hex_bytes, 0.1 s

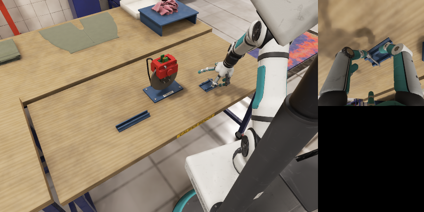R 332 837 959, -16 96 22, -54 -27 80, 158, tips 0 -30 147, 43 -14 146, 69 94 130, -69 95 130, -42 -14 147. Base. Camera 892, -1 74 67, 100 2 0

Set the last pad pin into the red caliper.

7FB7F8805800800800000800800800800800800800800800800800800800800800800800800
